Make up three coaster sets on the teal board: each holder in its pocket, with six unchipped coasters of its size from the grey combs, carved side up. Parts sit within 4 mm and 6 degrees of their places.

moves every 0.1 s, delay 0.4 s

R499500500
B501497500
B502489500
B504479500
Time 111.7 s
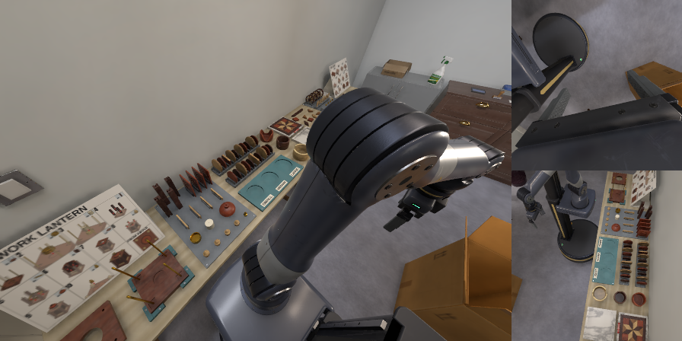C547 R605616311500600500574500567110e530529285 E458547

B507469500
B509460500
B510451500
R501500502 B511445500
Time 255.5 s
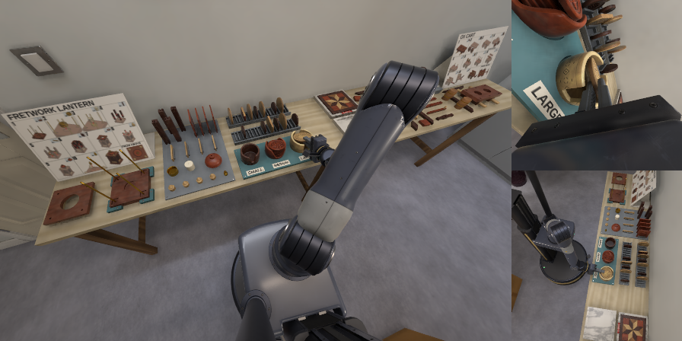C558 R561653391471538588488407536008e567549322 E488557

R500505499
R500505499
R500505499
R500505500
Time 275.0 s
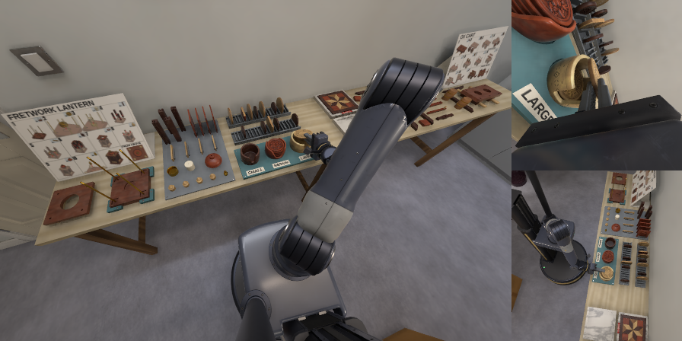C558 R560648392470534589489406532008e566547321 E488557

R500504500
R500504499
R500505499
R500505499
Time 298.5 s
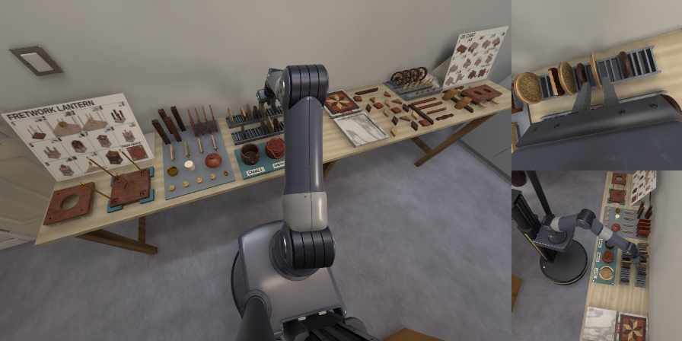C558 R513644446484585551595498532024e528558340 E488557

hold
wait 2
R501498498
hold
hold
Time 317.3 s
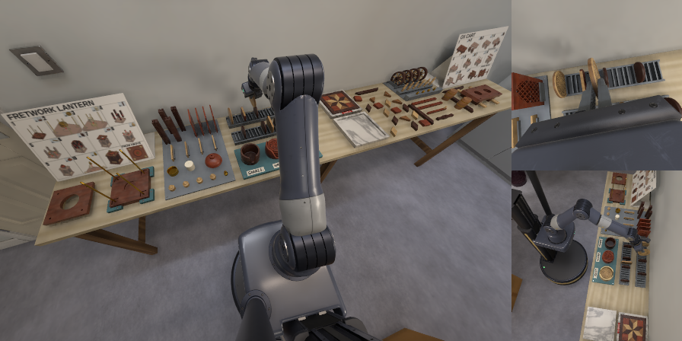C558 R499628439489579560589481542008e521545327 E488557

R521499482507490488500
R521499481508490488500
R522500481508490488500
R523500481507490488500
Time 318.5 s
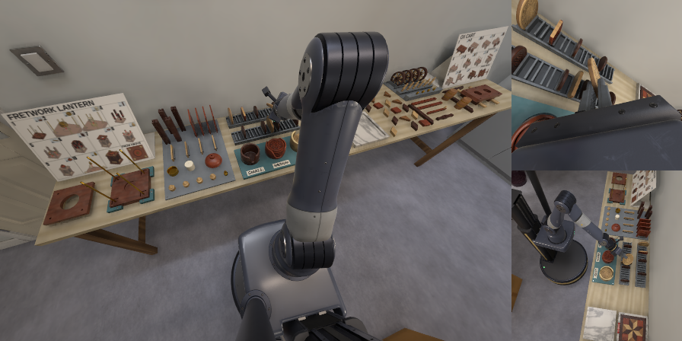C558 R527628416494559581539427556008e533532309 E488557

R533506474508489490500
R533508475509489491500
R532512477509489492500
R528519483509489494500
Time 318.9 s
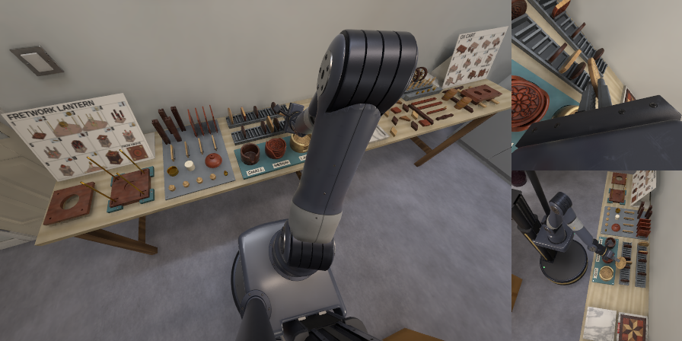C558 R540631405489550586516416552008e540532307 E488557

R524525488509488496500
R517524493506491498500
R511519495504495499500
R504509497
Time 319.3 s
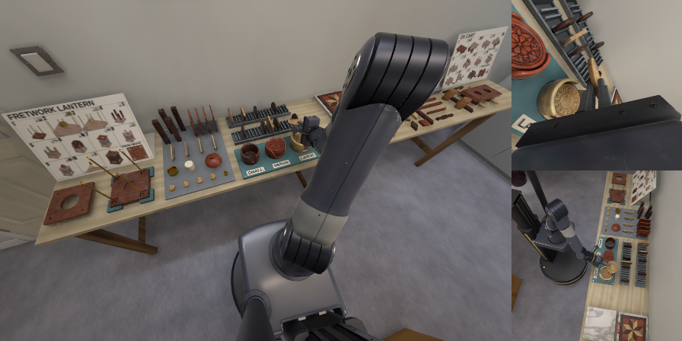C557 R554635395480541589496409541008e553536311 E488557

R501502499
hold
hold
hold
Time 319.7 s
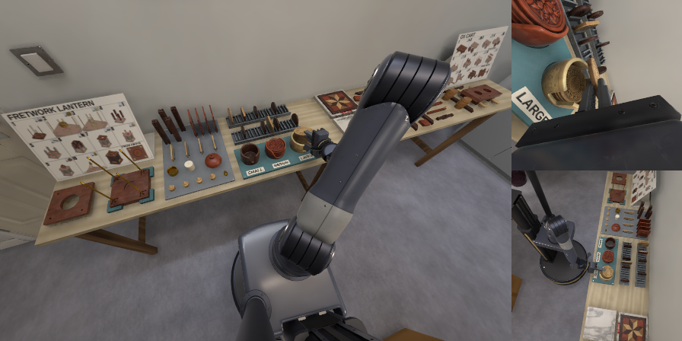C558 R560645392471534589489406532008e564544318 E488557

hold
R500500500
hold
R499500500
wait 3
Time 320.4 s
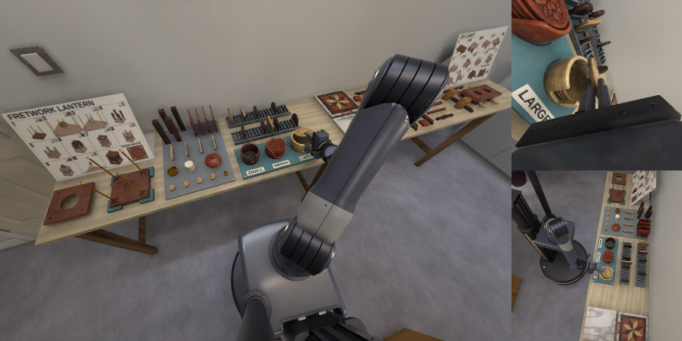C558 R560645392471534589489406532008e564544318 E488557

R500501500500499500500
R501504500
R501505500
R500505499
R500505499
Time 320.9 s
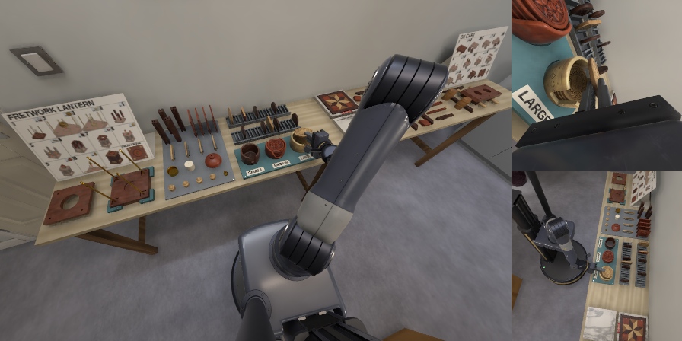C558 R560645392470534589489406532008e564545319 E488557

R500505499
R500505500
R500505500
R499505499
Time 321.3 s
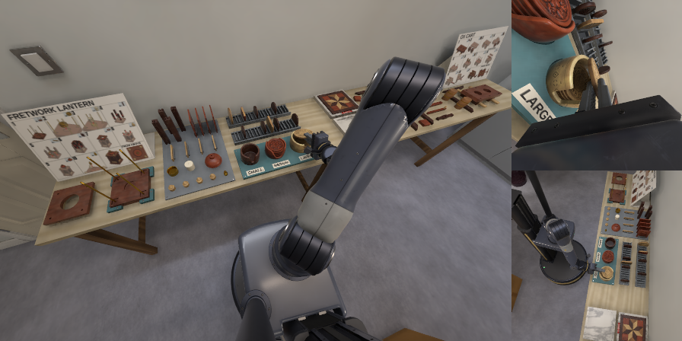C558 R560648392470534589489406532008e565546320 E488557

R499504499
R500503499
R500502499
R500502499
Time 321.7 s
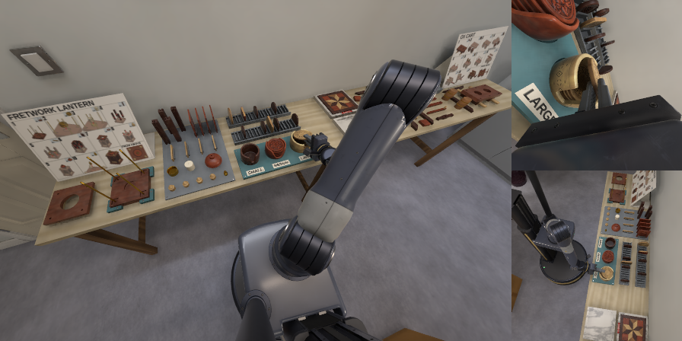C558 R560650392470534589489406532008e566548322 E488557

R500502500
R500501500
hold
hold
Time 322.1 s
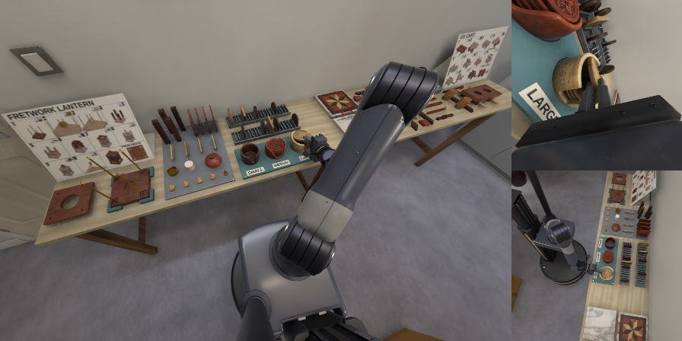C558 R560651392470534589489406532008e567549323 E488557

R500499499500500500515
R500499499500500500511
hold
hold
hold
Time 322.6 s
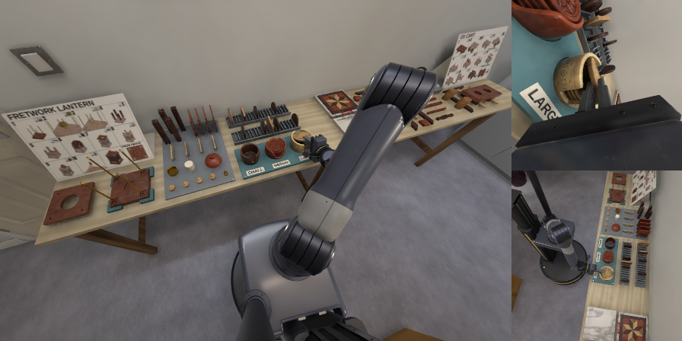C558 R560652392470534589489406532008e567550323 E488557

hold
R499501500494500498500
R499502500488500496500
R499501500486500495500
R500501499485500495500
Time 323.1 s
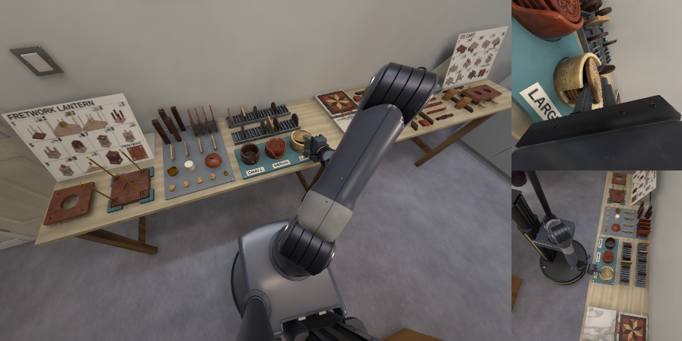C558 R560652392470534589489406533019e567550323 E488557

R500502499485500495500
R501502498487500495500
R503500495492500497500
R504499491
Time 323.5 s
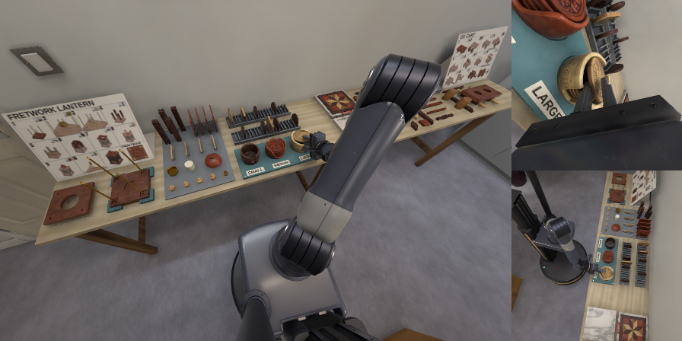C558 R560653392472551582484414548019e563545320 E488557

R504500487
R504500485
R505499484
R505499483
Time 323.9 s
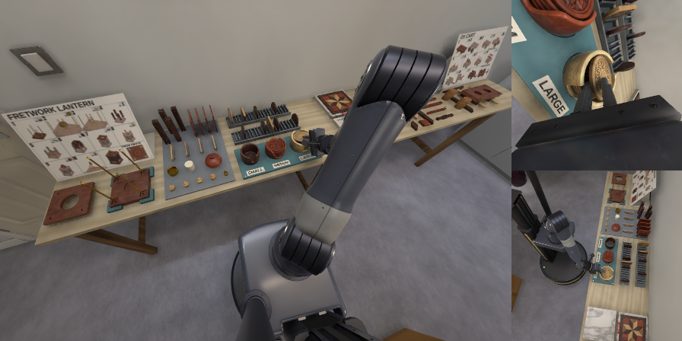C558 R561653390475564573480423561019e558540315 E488557

R505498485
R504497488
hold
R500499498
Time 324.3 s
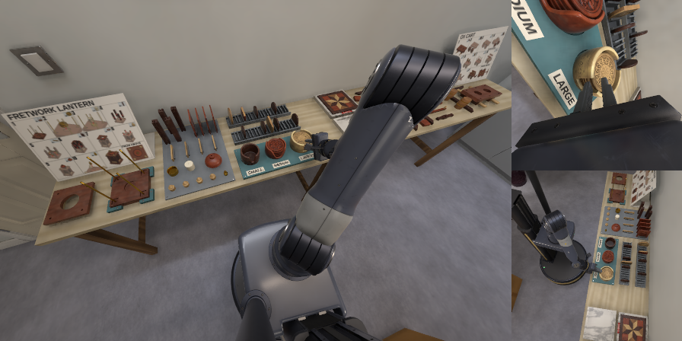C558 R563653384475564573480423560019e559539313 E488557

hold
hold
R500492499499502500505
R500484499499504500500
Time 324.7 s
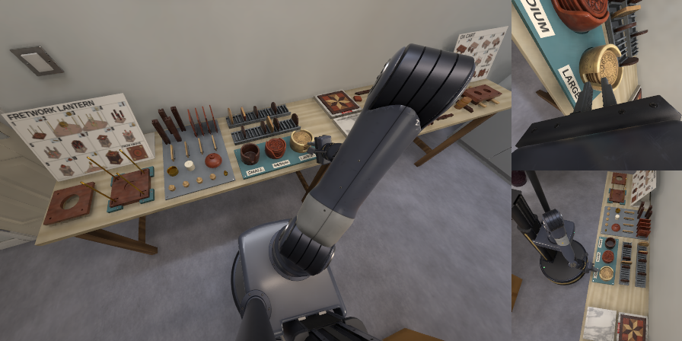C558 R564652380475564573480423560019e560537310 E488557

R499482499499509502500
R498485500498514503500
R488487505498514504500
R478488511498513505500
R470490516497511505500
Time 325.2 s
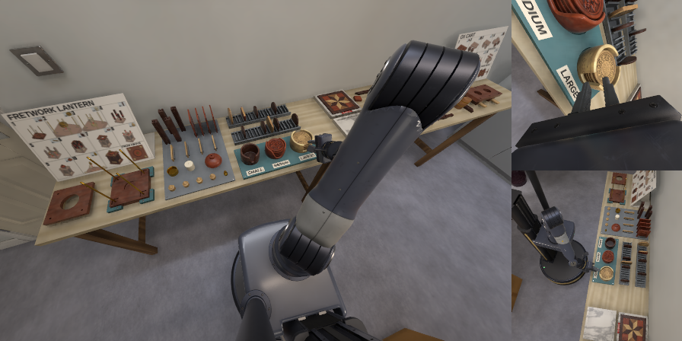C557 R564648380478564573483424562024e556534305 E488557

R465492518498509506500
R464493519498508506500
R464493520498507506500
R463493520498508507500
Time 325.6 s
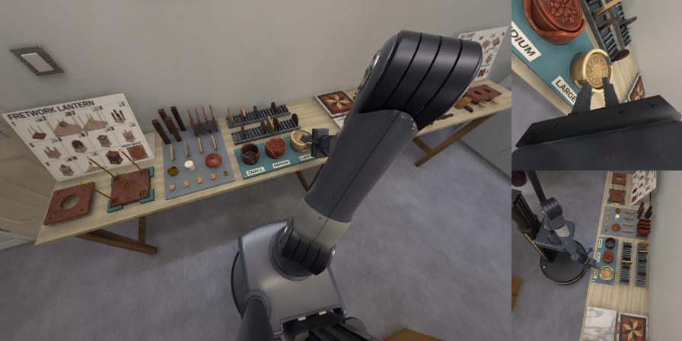C557 R557643384489566574502425566024e546530302 E488557

R463494519498509508500
R463494518498509508500
R463494518498509509500
R463495518498509510500
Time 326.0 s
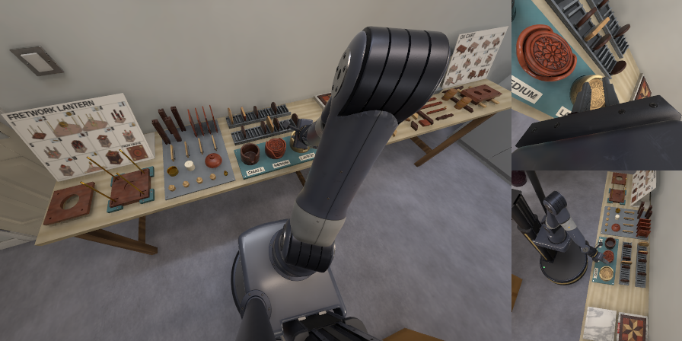C558 R541640392492568573516428568024e538530303 E488557

R463497519497510510500
R462499520496510510500
R463501519496510510500
R463501519496510510500
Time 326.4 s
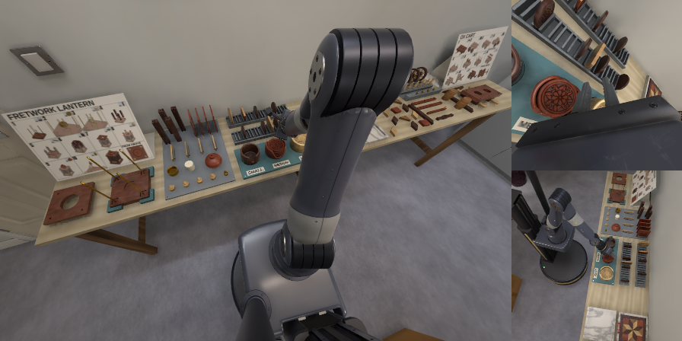C558 R525637401494569572535434567024e531531306 E488557

R462501519496510511500
R463502518495510511500
R463502518495510511500
R462502518495510512500
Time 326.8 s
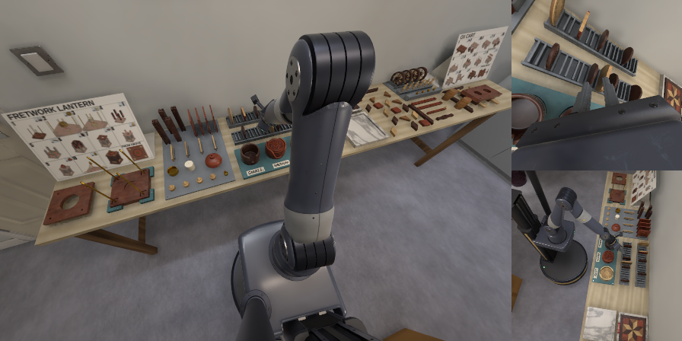C558 R509637409494573568555445563024e523535312 E488557

R464502518495510512500
R465502517494510512500
R467502516494510512500
R470502515494510512500
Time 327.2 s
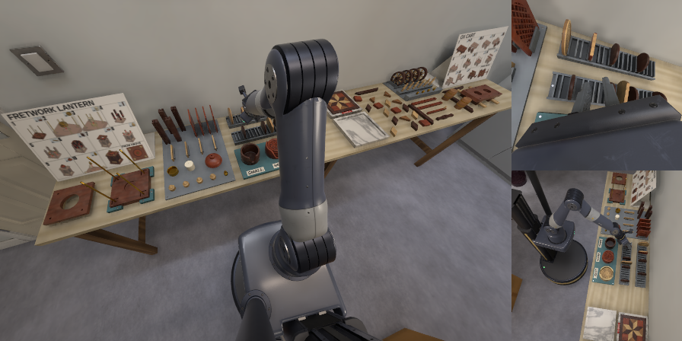C558 R492638418492577564572460557024e516540319 E488557

R475503514494510511500
R482505512493510510500
R489508509493510510500
R495510507495508507500
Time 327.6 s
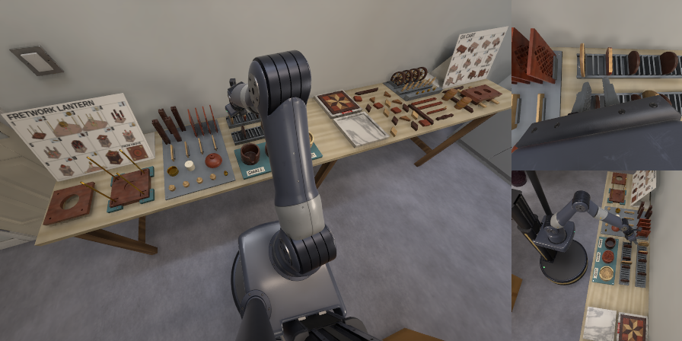C558 R477639426488580558586479547024e510547326 E488557

R498510506497504504500
R499506503
hold
R501499499500500500500
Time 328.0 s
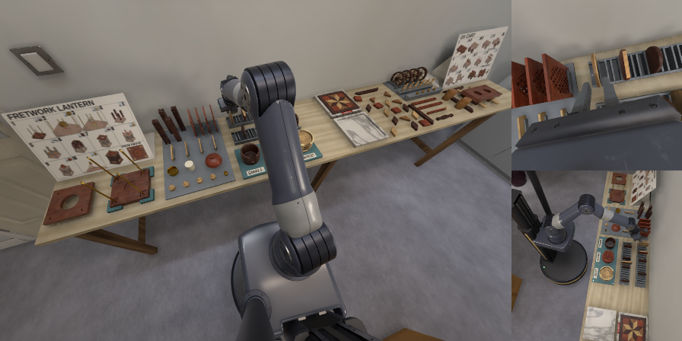C558 R470643431484584552594497534024e507554332 E488557

hold
hold
hold
hold
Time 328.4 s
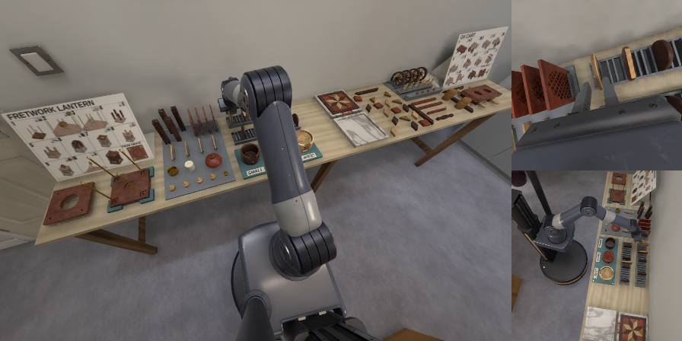C558 R469645432483585550595500532024e507555333 E488557

hold
R501498498
hold
R501499499
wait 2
R501501501
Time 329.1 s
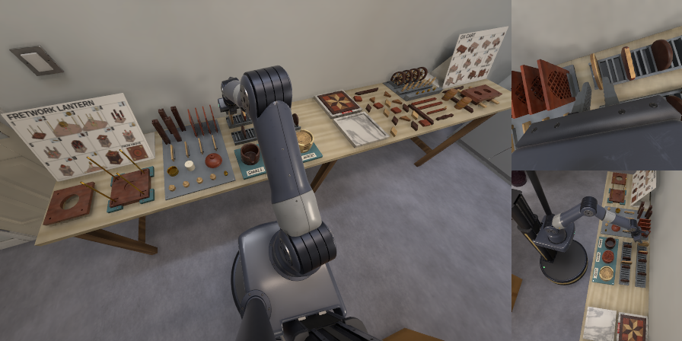C558 R469645432483585550595500532024e507555333 E488557

R500505503
R499509505
R499510507
R499510508
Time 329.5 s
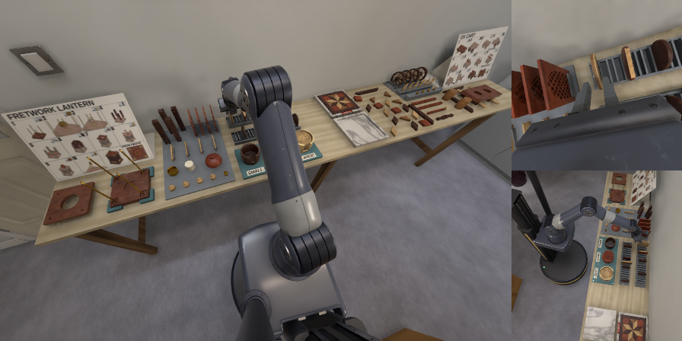C558 R469646432483585550595500532024e507556334 E488557

R500511507
R500508505
R500505503
R500502502
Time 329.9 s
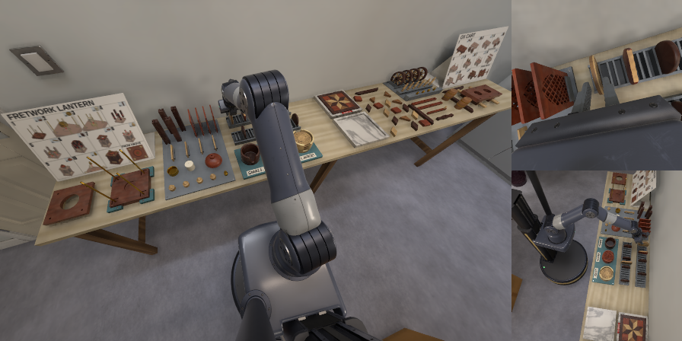C558 R468650435483585550595500532024e506560337 E488557

hold
hold
hold
R501499499500501500476
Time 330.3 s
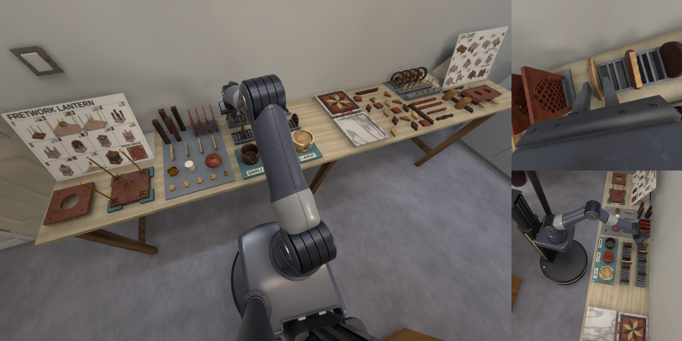C558 R468653437483585550595500532024e505563339 E488557

hold
hold
hold
hold
hold
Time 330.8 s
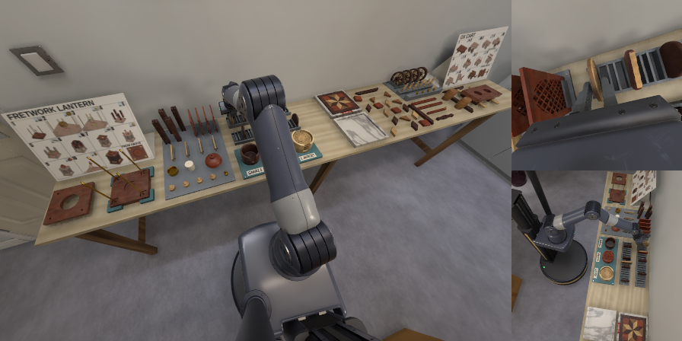C558 R468653437484585550595500531016e505563339 E488557

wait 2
R501482498
R502465497
R503456496501499500500
R504458494
R507462492504496497500
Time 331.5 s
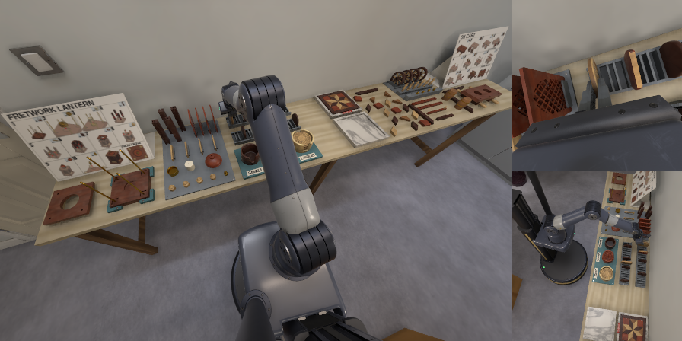C558 R468653437484585550595500531008e506562338 E488557

R510470490508492494500
R516481488510490491500
R521489487510489490500
R525495486509489490500
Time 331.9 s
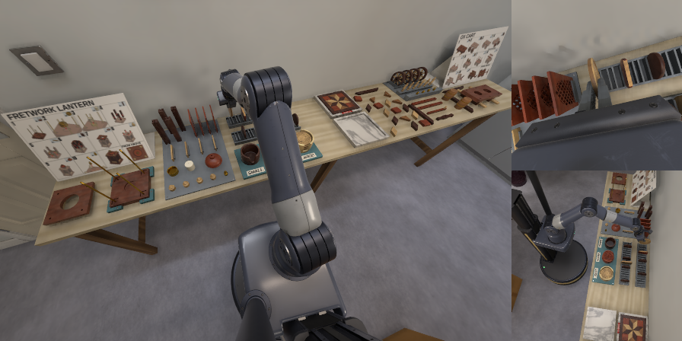C558 R469635435484584551595499533008e508552331 E488557

R528497485509489489500
R529498484509490489500
R530499484508490489500
R531499484508489489500
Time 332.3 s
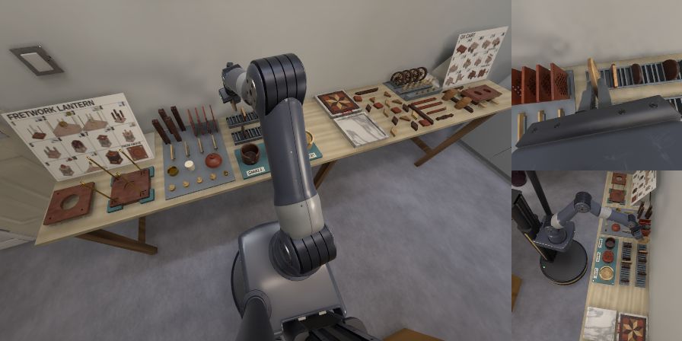C558 R476628431486578561587481546008e513544323 E488557

R531499484508489489500
R531499485508490489500
R532500484509490489500
R534500484509489489500
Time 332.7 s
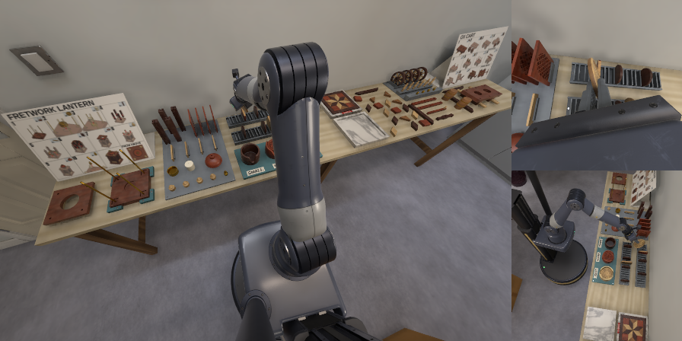C558 R487627425488573567576463554008e517539318 E488557

R535501483508489489500
R536502483508490489500
R537503483508490489500
R539504482508490488500
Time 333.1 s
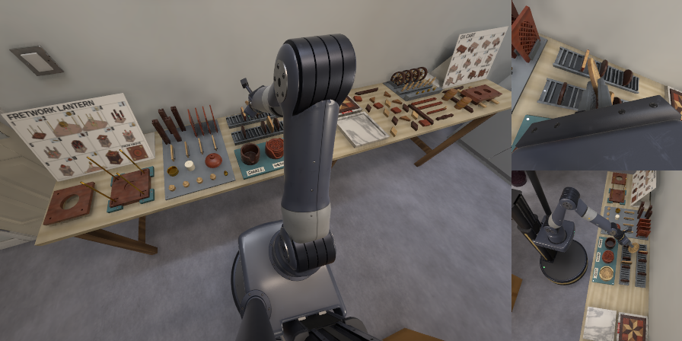C558 R502628417487565575556442559008e525533310 E488557

R540505481508490488500
R540505480508491490500
R540505481508492491500
R541505481508493490500
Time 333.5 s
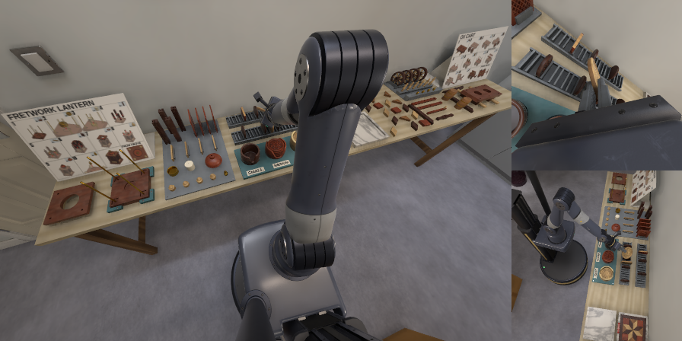C558 R518629410485557580535427559008e531531307 E488557

R540506481508493491500
R540508482509492492500
R538512484509492492500
R534520488510491493500
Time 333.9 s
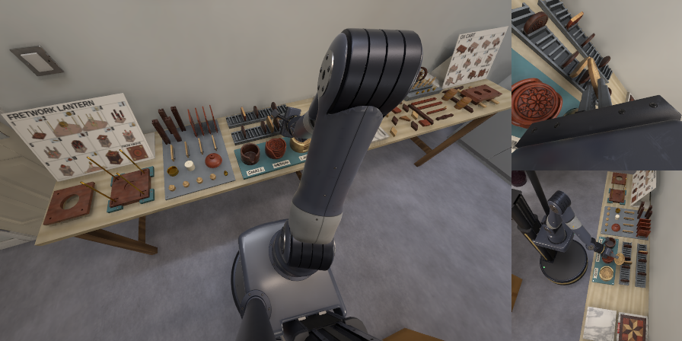C558 R535631401482550585515416552008e540531306 E488557

R529525492510490494500
R522523496507492496500
R514516497504496498500
R506508498
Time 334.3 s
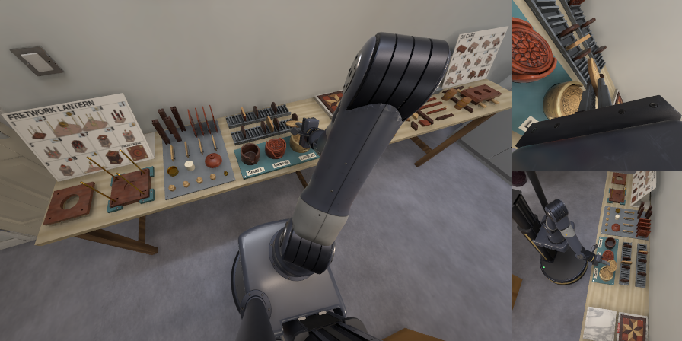C557 R552636394477541588498409541008e554537312 E488557

hold
hold
hold
hold
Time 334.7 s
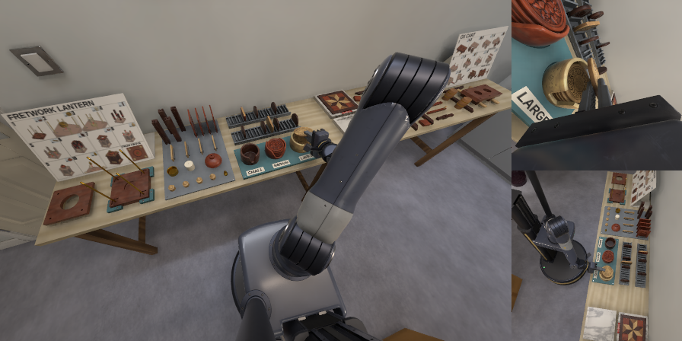C558 R560645392470534589489406532008e564545318 E488557

R499500500
hold
hold
R500499500
hold
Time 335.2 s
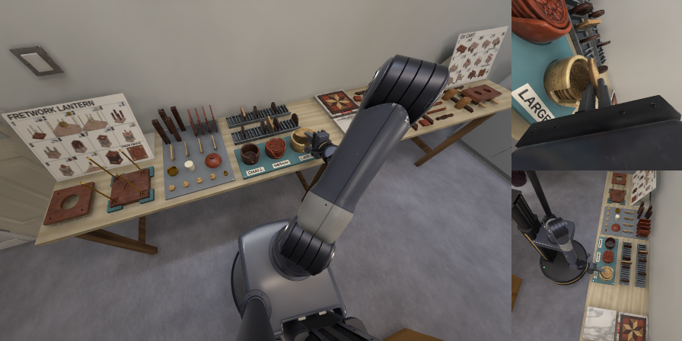C558 R560645392471534589489406532008e564544318 E488557

hold
R500501500
R500503500
R499505500500499500500
R499505500
R500505500
R500504499
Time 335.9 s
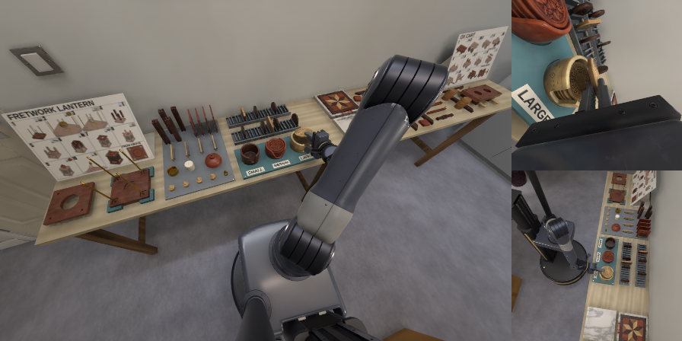C558 R560646392471534589489406532008e565545319 E488557

R500503499
R500503499
R500503500
R500503500
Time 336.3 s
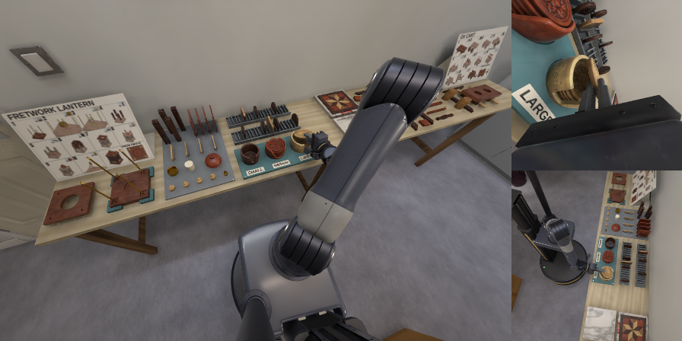C558 R560648392470534589489406532008e566547321 E488557

hold
hold
R500499499500500500514
R500499499500500500511
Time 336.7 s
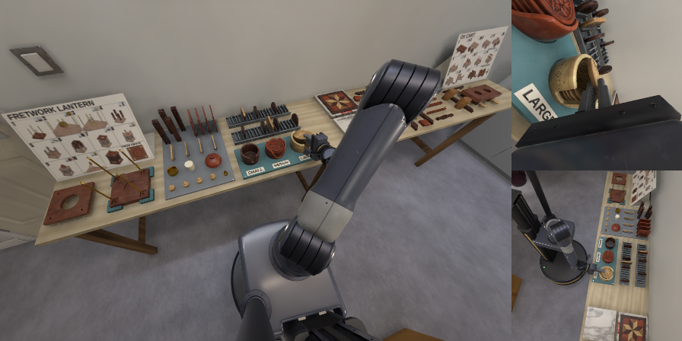C558 R560649392470534589489406532008e566548322 E488557

hold
hold
hold
hold
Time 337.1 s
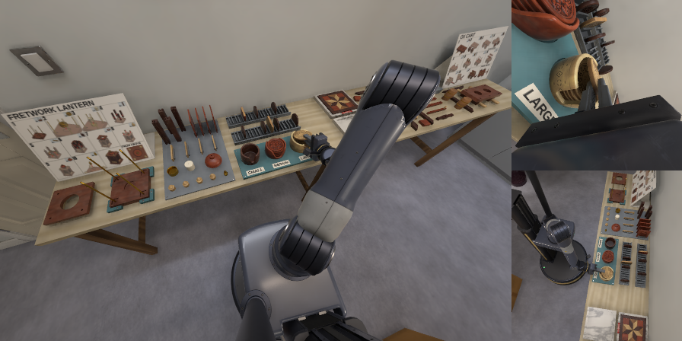C558 R560650392470534589489406532013e566548322 E488557

R499501500494500498500
R499502500488500496500
R499502499486500495500
R500502499485500495500
R500502499485500495500
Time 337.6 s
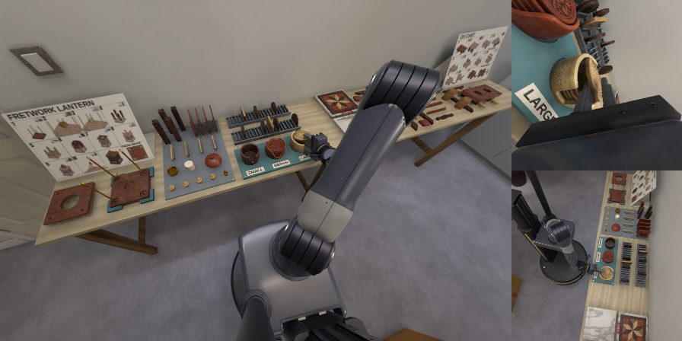C558 R560650392470534589489406532019e566548322 E488557

R501501499487500495500
R503500495492500497500
R503500490
R504500486
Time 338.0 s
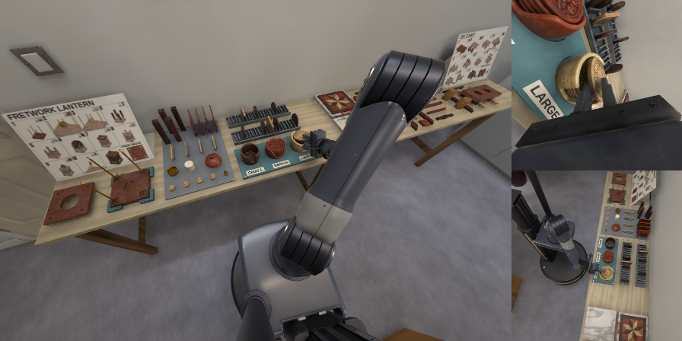C558 R560651392473555579482417552019e559541316 E488557

R505499485
R506499484
R506499483
R505498485
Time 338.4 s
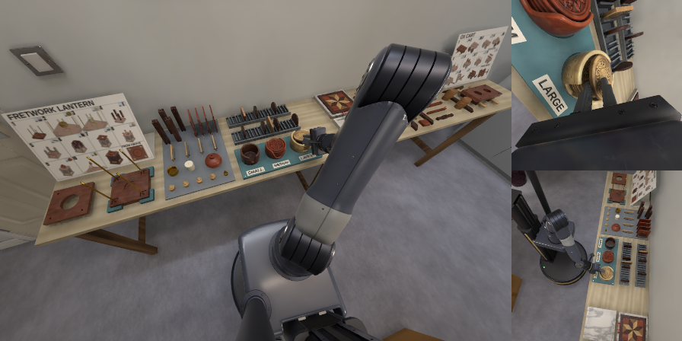C558 R561651390475564573480423560019e557539314 E488557

R503497488
R502498494
hold
hold
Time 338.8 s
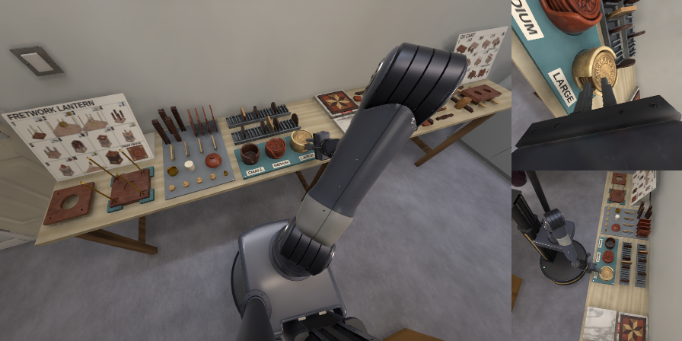C558 R564651383475564573480423560019e559537309 E488557

hold
R500490499499504500505
R500480499499508501500
R498479499499512502500
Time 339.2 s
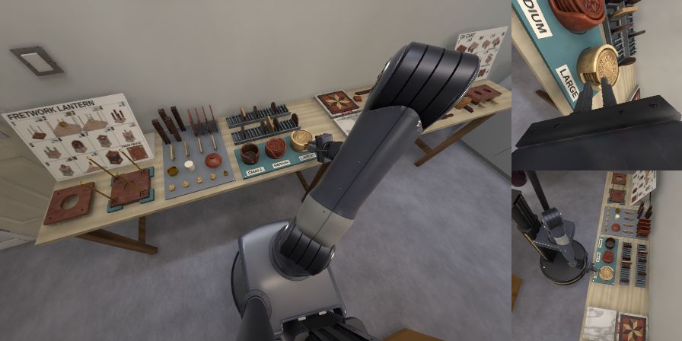C558 R564650381475564573480423560019e559536308 E488557

R495484501498515504500
R483489505497515506500
R472492509497515507500
R464495510496514507500
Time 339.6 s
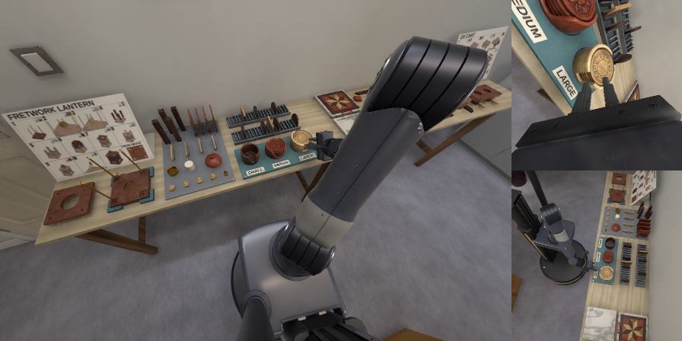C557 R564644380482564575488423563024e554532303 E488557

R461496511496513508500
R460496512496512509500
R460496513496512510500
R461496512496513510500
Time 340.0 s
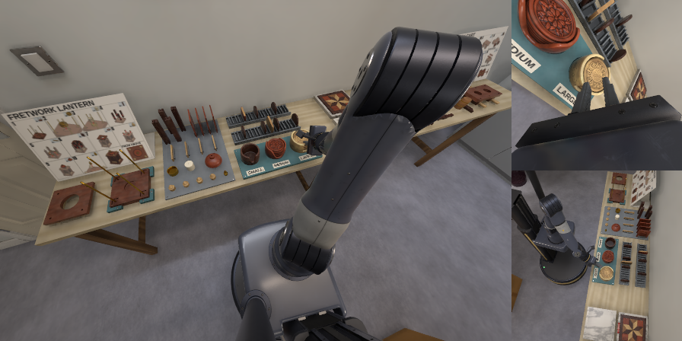C557 R553641384493567574510427567024e543529299 E488557

R462497512495513511500
R462498511495512511500
R464500511495512511500
R464501511494512511500
